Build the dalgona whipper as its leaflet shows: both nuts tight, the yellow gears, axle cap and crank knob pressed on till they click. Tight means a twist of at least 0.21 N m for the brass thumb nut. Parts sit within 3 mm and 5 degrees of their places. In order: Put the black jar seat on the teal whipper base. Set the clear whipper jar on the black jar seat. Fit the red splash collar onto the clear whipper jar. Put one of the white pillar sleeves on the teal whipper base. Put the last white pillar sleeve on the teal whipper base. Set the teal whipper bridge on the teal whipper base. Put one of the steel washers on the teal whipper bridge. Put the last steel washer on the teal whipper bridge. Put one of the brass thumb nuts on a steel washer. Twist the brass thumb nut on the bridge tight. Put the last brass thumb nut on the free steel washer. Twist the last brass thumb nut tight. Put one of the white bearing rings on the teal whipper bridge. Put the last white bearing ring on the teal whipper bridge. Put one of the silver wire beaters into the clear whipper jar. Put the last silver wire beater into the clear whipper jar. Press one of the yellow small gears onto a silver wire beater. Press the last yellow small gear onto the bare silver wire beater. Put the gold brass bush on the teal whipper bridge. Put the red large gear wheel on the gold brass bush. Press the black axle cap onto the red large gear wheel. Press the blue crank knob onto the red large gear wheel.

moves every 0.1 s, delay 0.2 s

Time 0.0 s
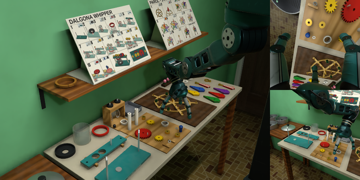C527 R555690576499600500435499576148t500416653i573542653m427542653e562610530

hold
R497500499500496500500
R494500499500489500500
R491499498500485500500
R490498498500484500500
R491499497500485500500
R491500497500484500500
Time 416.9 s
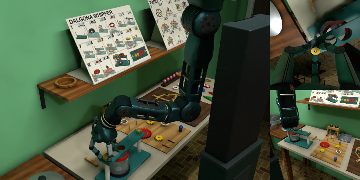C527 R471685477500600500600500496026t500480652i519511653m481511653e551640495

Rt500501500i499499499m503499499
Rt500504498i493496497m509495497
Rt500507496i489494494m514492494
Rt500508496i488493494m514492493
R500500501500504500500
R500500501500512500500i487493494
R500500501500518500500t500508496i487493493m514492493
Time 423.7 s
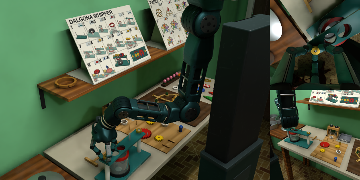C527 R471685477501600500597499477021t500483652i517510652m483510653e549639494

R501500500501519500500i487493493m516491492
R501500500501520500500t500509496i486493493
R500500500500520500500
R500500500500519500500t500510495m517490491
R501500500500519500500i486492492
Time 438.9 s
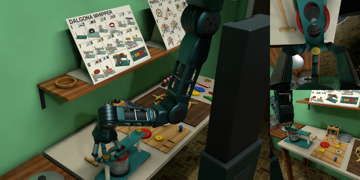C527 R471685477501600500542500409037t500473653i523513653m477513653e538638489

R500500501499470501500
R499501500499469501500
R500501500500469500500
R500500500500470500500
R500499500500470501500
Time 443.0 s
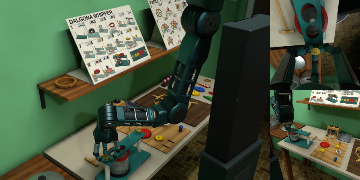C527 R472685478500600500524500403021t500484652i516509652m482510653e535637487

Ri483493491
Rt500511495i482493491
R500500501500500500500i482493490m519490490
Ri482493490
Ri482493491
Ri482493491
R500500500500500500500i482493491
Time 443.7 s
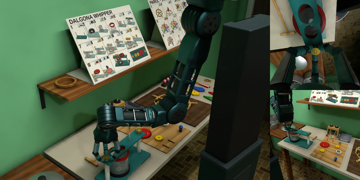C527 R472685477500600500521500402021t500483652i516509652m482510653e535637487

Ri482493491
Ri482494491m519490490
Ri482494491m519490490
Ri482494491m519490490
Ri482494491m519490490
Ri482494491m519490490
Ri482494491m519490490
Rt500509496i485495493m515492492
Rt500503499i494498498m506497498
Rt500499500i501500500m499500500
Rt500499500
Rt500498500i501501500m499501500
Rt500498500i502501500m498501500
Rt500494500i504502500m496502500
Rt500493500i506503500m496503500
Ri504502500m498501499
hold
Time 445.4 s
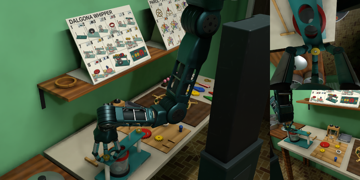C527 R472685478500600499521499402031t500477652i520512653m478513653e535637487

R500500500500499500500
R499500499500492500500
R498499498500484499500
R499499499500477500500
R499499500500472500500
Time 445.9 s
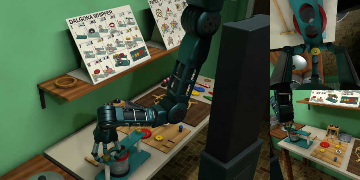C527 R471685477500600500529499404037t500474652i523513653m477513652e536637488

R500500500500470500500
R500500500500469501500
R500501500500469501500
R500500500500470500500
R500500500500470500500
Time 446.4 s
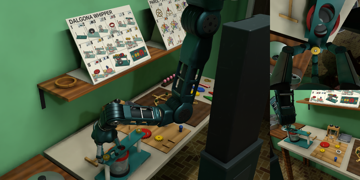C527 R471685477501600500574500433037t500474652i523513653m477513652e544639492

R500500500499469500500
R500500500499469500500
R500500501500471501500
R500500501500481501500
hold
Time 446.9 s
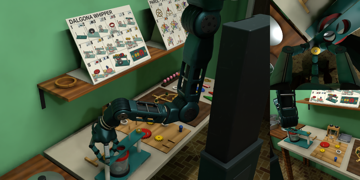C527 R471685477501600500599499484037t500474652i523513653m477513652e550640495

hold
Rt500502500i498499500m502499500
Rt500505500i495497500m504498500
Rt500505500
Rt500505500i495497500m504498500
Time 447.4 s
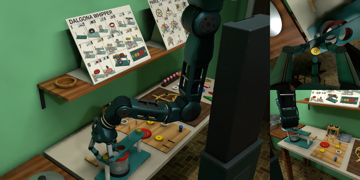C527 R471685477500600500600500495033t500476653i521512653m478513652e551640495

Rt500505500i495497500m504498500
Rt500505500i499500499m501500500
Rt500505500i500500499
Rt500503499i494496497m505497498
Rt500507496i486492494m512493494
Rt500511494i481489491m518490491
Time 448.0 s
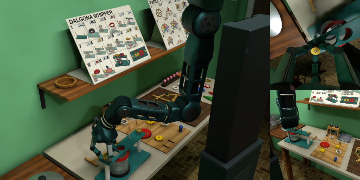C527 R471685477500600500600500495024t500483653i518511653m481511653e551640495

R500499500500501500500t500512494i481489490m518490491
R500499500500507500500
R500499500500514500500t500512494m517491491
R500499500500518500500
R500499500500520500500
R501499500500520500500
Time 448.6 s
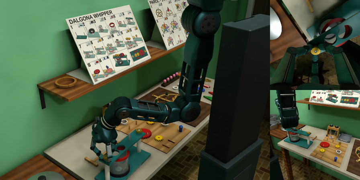C527 R471685477501600500598499481022t500483652i517510653m482510652e550639494

R501499500500519500500
R500499500500519500500
R500499500500519500500
R500499500500519500500
R500499500500519500500
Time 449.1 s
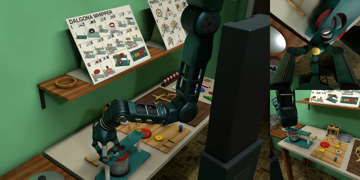C527 R471685477500600500585499447022t500483652i517510653m482510652e546639492

R500499500500519500500
R500498500500519499500
R500498500500519499500
R501499500501519500500
R501499500501519500500
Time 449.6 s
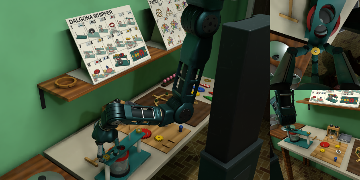C527 R471685477501600499561499420022t500483652i517510653m482510652e541638490

R501499500500519500500
R500499500500519500500
R500499500500518500500i482490490m517492491
R500499500500512500500i482490491m517492492
Ri482490491m517492492
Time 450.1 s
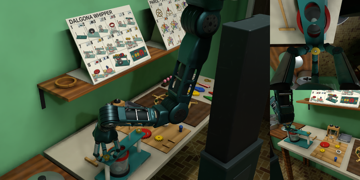C527 R471685477500600500529500404021t500483652i517510653m482510652e536637487

Ri482490491m517492492
Ri481490490m517492491
Ri481490490m517492491
Ri481490490m517492491
Ri481490490m517492491
Ri481490490m517492491
Ri481490490m517492491
Ri481490490m517492491
Ri481490490m517493491
Ri481490490m517493491
Rt500507497i489494495m510496496
Rt500501500i499499500m501500500
Rt500499500i501500500m499500500
R500499500t500498500i501501500m499501500
Rt500498499i501501499m499501499
Rt500498499i502501499m498501499
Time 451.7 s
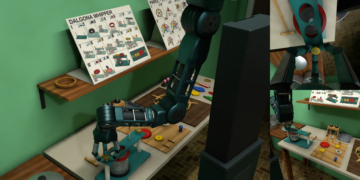C527 R471685477500600500522500402026t500481653i519511653m481511653e535637487

Rt500493500i505503499m495503500
Ri504502500m496502501
Rm498501500
Rt500498500
R500500500500497500500
R499500499500489500500
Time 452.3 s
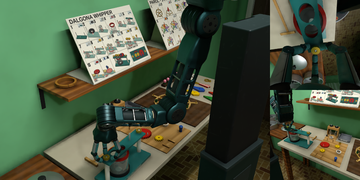C527 R471685477500600500522500402037t500474652i523514653m477513652e535637487

R499500499500480500500
R501500499500474500500
R501500500500471500500
R501500500500469500500
R500499500500469500500
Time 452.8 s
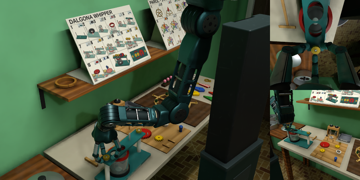C527 R471685477501600500552500414037t500473652i523514653m477513652e540638489

R500499500500470500500
R500500500499470500500
R500500500499469501500
R500499501500470501500
R501500501500470500500
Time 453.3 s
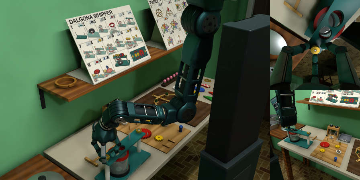C527 R471685477501600500590499457037t500473652i523514653m477513652e548639493

R500500500500475500500
R500500501500487501500
hold
R500500500
Rt500504500i495497499m504498500
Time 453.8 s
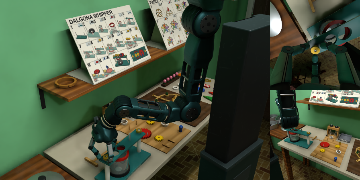C527 R471685477500600501600500496037t500473652i523514653m477513652e551640495

Ri495497499
Rt500504500i495497500
Rt500504500i496498500m504498500
Rt500504500i496498500
Rt500504500i496498500m504498500
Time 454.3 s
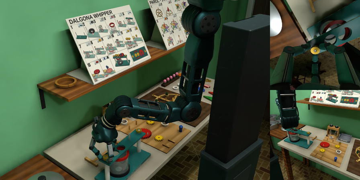C527 R471685477500600501600500495028t500478652i519511652m480511652e551640495

Rt500499500i499500500m501500500
Rt500504498i494496497m506496497
Rt500509495i487493493m512493493
Rt500513494i483490490m516491491
R500500500500504500500i484491491
R500500500500511500500
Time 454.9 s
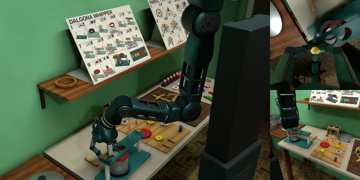C527 R471685477500600501600500495022t500481651i516509652m483510652e551640495

R500500500500517500500
R501500500500519500500
R500500500500519500500
R500500500500519499500
R500500500500519499500
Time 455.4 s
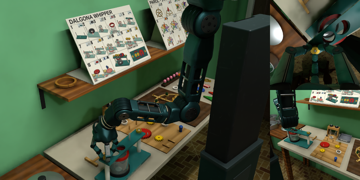C527 R471685477500600500594500467021t500482651i516509652m483510652e549639494

R500500500500519500500
R500500500500519500500
R500500500500519500500
R500500500500520500500
R500500500500519500500
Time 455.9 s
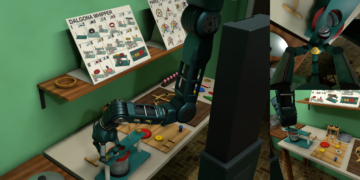C527 R471685477500600500577499436021t500482651i516509652m483510652e545639492

R500500500500519500500
R500500501500519499500
R500500501500519499500
R500500501500519500500
R500500501501519500500
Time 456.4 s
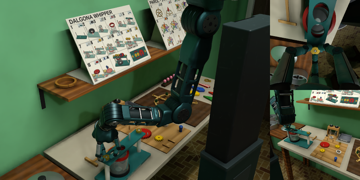C527 R471685477501600499549499413021t500482651i516509652m483510652e539638489

R500500501501519500500
R500500501500515500500
R500500501500508499500
hold
R500500501500500500500
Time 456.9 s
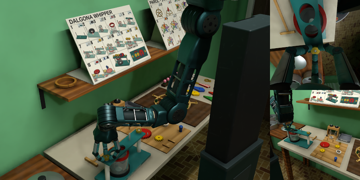C527 R472685477500600500522500402021t500482651i516509652m483510652e535637487

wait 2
Rt500506498i491495496m509495496
Rt500501500i499500500m501499500
Rt500499500i501500500m499500500
Rt500498500i501501500m499501500
Rt500498499i501501499m499501499
Rt500497500i502501500m498501500
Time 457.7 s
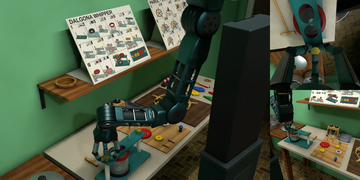C527 R471685478500600500522500402026t500480652i518510652m481511652e535637487

R500500500t500495500i505503500m496502500
Rt500495501
hold
hold
R500500499500496500500
R499500498500489500500t500499500
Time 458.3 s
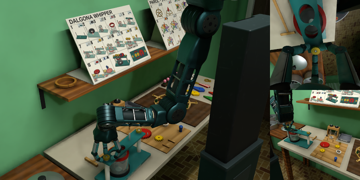C527 R471685478500600500522500402036t500474652i523513652m477513652e535637487

R499501498500481500500
R499500499500474500500
R500499500500470500500
R501500500500470500500
R500500500499470500500
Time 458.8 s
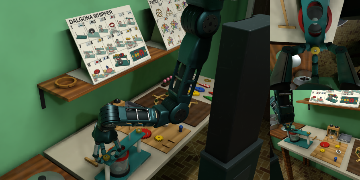C527 R471685477501600500552500414037t500473652i523513652m477513652e540638489

R500500500499469501500
R500500500500469501500
R500500500500470500500
R500500500500470500500
R500500500500470500500
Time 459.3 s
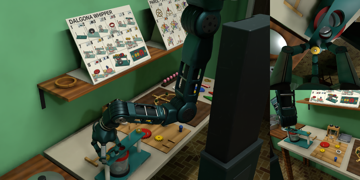C527 R471685477501600500590499457037t500473652i523513652m477513652e547639493

R500499500500475501500
R500499501499487501500
hold
hold
Rt500504500i496498500m504498500
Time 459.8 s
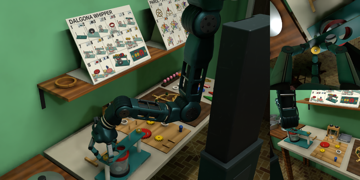C527 R471685477500600500600500496037t500473652i523513652m477513652e551640495

hold
Rt500504500i496498500m504498500
Rt500504500i496498500m504498500
Rt500504500i496498500m504498500
Rt500504500i501500500m504498500
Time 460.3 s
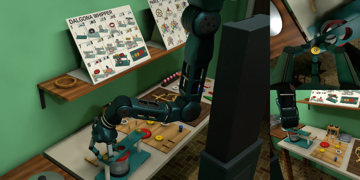C527 R471685477500600500600500495029t500478652i520511652m480511652e551640495

Rt500504501i501500500m499500500
Rt500501500i497498499m503499499
Rt500504497i490494496m508495496
Rt500507496i487493494m512493494
R500501500500504500500t500508496i487493494m513493494
R500501500500511500500i487493494
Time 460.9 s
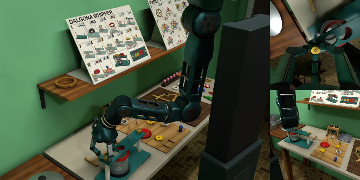C527 R471685477500600500600500495023t500482652i518510652m483510652e551640495

R499500500500517500500
R499500500500519500500t500508496i487493494
R499500500500519500500m513493493
R499500500500520500500t500510496i485492493m515492493
R499500500501520500500t500510495i484491492m516491492
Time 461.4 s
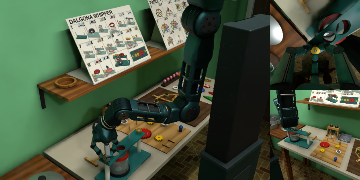C527 R471685477500600500594500467022t500482651i518510652m483510652e549639494

R499500500501519500500t500511495i483491491m516491491
R499500500500519500500
R499500501500519499500m516491491
R499500501500519500500
R500500501500519500500
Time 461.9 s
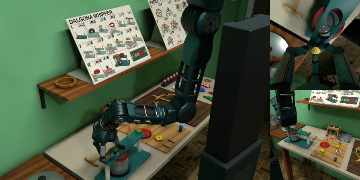C527 R471685477501600500577499436022t500483651i518510652m483510652e544639491

R500500501500520500500
R500500501500519499500
R500500501500519499500
R500500501500519500500
R500500501500519500500
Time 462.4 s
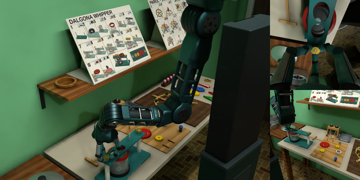C527 R471685477501600499549499413022t500483651i518510652m483510652e539638489

R501500501500519500500
R501500501500516500500
R501500501501508499500
hold
hold
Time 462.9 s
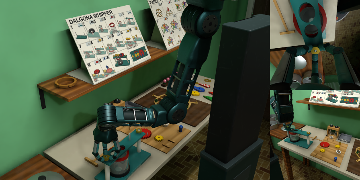C527 R471685477500600500522500402022t500483651i518510652m483510652e535637487

Rt500506498i491495496m509495496
Rt500501500i499500500m501499500
Rt500499500i501500500m499500500
Rt500498500i501501500m499500500
Rt500498499i502501499m499501499
Rt500497500m499501500
R500500500t500495500i504502500m496502499
Rt500495501m496502500
Rt500496501
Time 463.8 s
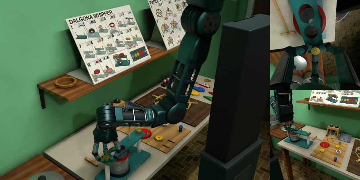C527 R472685478501600500522500402029t500479652i520512652m480512652e535637487

Rm499501500
R499500500500497500500t500498500
R499501499499489500500t500499500
R499502499499481500500
R500501499500474500500
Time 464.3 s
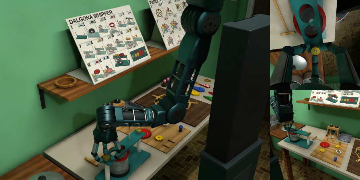C527 R471685477501600500526500403037t500474652i523513652m477513652e536637487

R500500500500470501500
R500500500500469501500
R500500500500470500500
R500499500500470500500
R500500500500470500500
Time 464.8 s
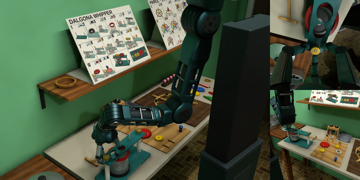C527 R471686477501600500570499429037t500473652i523513652m477513652e543639491

R500500500499469501500
R500500500499469501500
R500500500500470500500
R500500500500476500500
R500500500500487501500
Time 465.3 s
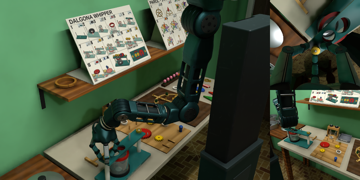C527 R471686477501600500598499479037t500473652i523513652m477513652e550639494

hold
R500500500500500500500
Rt500505500i496498500m503498500
hold
Rt500505500i496498500m503498500
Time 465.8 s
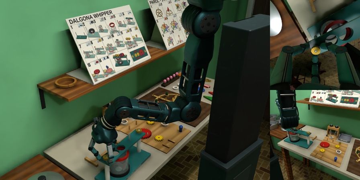C527 R471686477500600501600500496037t500474652i523513652m477513652e551640495

Rt500505500i496498500m503498500
Rt500505500i496498500m503498500
Rt500505500i501500500m503498500
Rt500501500m504498500
R500500500t500504498i493496497m505497498
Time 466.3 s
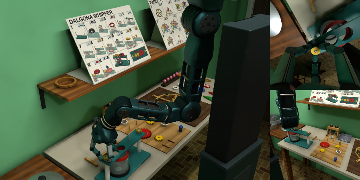C527 R471686477500600501600500495025t500482653i519511653m481511652e551640495

Rt500508496i487492494m509495495
Rt500510495m511494494
R500500501500504500500
R500499501500511500500
R500499501500517500500
R500500501500519500500t500508496
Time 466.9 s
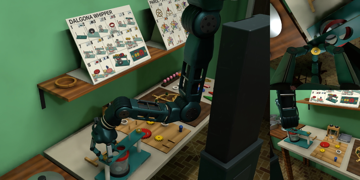C527 R471686477500600500599500488022t500483652i518510652m483510652e550640495

R501500501500519500500m510494495
R501500501500519500500
R501500501500519500500
R500500501500519500500
R500500501500519499500
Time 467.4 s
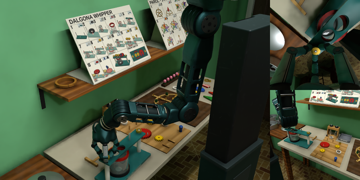C527 R471686477500600500589500454022t500483652i518510652m483510652e547639493

R501499501500519499500
R501499501500519500500
R501500501501519500500
R501500501501519500500
R501499501500519500500
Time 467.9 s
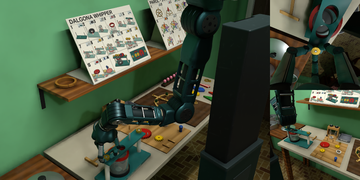C527 R471686477500600500566500425022t500483652i518510652m483510652e542639491

R500499501500519500500
R501500500500519499500
R501500500500519500500
R501499500500519500500
R501499500500516500500
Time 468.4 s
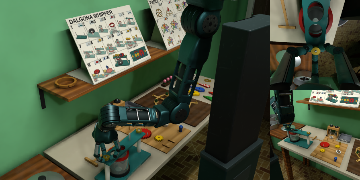C527 R471686477500600500536500407022t500483652i518510652m483510652e537637488

Rm510493495
Rm509493495
Rm509493495
Rm509493495
Rt500504498i494496497m505496497
Rt500501500i499500500m501500500
Rt500499500i501500500m499500500
Rt500499500i501501500m499501500
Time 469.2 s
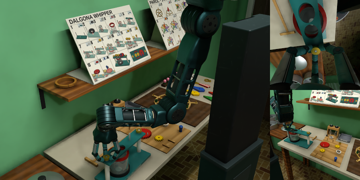C527 R471686477500600500522500402025t500481652i519511652m481511652e535637487

R500500500t500498500i502501500m498501500
Rt500498500i502501500m498501500
Rt500493500i504502500m495503500
Rm497502500
Rt500495500i502501500
hold
R500500500500497500500
R499499499500489500500
